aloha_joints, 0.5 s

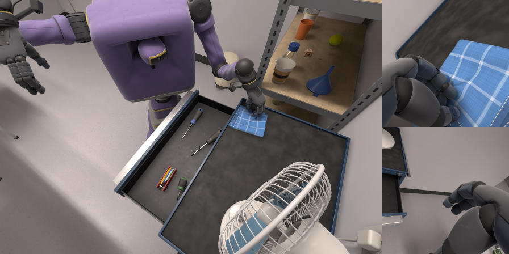R joints 122 59 -75 112 -92 98 -127, 438 -280 477, 0 0 -100, 100 0 0, 83, tips 17 -11 104, 26 92 107, 7 92 107. L joints 17 17 9 119 1 -100 26, 465 393 131, 2 -3 -100, -83 -55 0, 10, tips 17 -27 106, 26 -53 106, 7 -53 106. Torso joints 410. Camera 903 47 772, -55 8 -83, 22 97 -6
[0.297, 0.301, 0.158, 2.076, 0.020, -1.750, 0.455, 0.12, 0.017, -0.027, 0.106, 0.026, -0.053, 0.106, 0.007, -0.053, 0.106, 2.121, 1.022, -1.314, 1.960, -1.604, 1.713, -2.216, 1.00, 0.017, -0.011, 0.104, 0.026, 0.092, 0.107, 0.007, 0.092, 0.107, 0.410]

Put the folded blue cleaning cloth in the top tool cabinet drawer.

[0.322, 0.306, 0.154, 2.114, 0.024, -1.812, 0.449, 0.13, 0.017, -0.027, 0.106, 0.026, -0.052, 0.107, 0.007, -0.052, 0.107, 2.121, 1.022, -1.315, 1.960, -1.604, 1.713, -2.216, 1.00, 0.017, -0.011, 0.104, 0.026, 0.092, 0.107, 0.007, 0.092, 0.107, 0.410]
